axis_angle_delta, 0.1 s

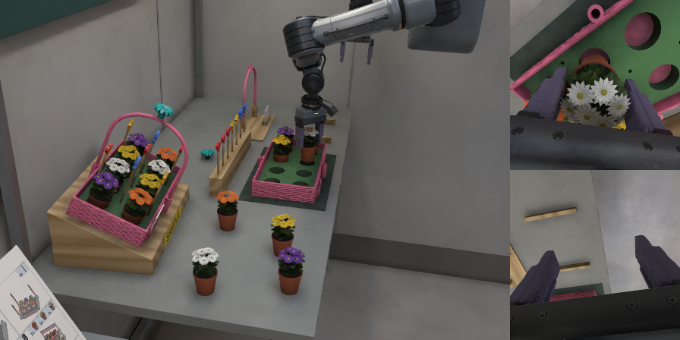R 240 -460 282, 0 0 -100, -100 -1 0, 93. L 352 10 114, 0 0 -100, 71 71 0, 68. Base. Camera 190 1732 834, 18 -88 -43, -98 -21 3

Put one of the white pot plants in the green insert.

left position: 0.0 0.0 -1.7; rotation: 0.17 -0.98 0.11 0.1; gripper: 6.2
base: 0.0 0.0 0.0
